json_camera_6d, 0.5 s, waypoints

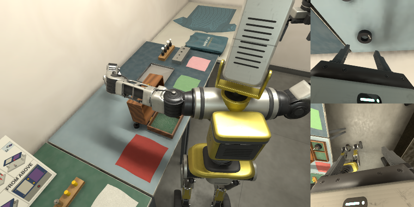R 613 -290 821, 6 68 73, 100 1 -10, 110. L -305 -146 1312, -24 31 92, -81 47 -36, 73. Base. Camera 910, -6 -68 -73
{"right": {"position": [0.613, -0.290, 0.821], "rotation": [0.076, -0.732, 0.677, 0.995, 0.012, -0.098], "gripper": 0.110}, "left": {"position": [-0.305, -0.146, 1.312], "rotation": [0.541, 0.830, -0.137, -0.807, 0.467, -0.361], "gripper": 0.073}, "base": [0.000, 0.000, 0.000]}

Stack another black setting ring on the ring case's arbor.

{"right": {"position": [0.613, -0.289, 0.821], "rotation": [0.076, -0.732, 0.677, 0.995, 0.012, -0.098], "gripper": 0.110}, "left": {"position": [-0.304, -0.115, 1.352], "rotation": [0.545, 0.828, -0.130, -0.804, 0.471, -0.363], "gripper": 0.066}, "base": [0.000, 0.000, 0.000]}
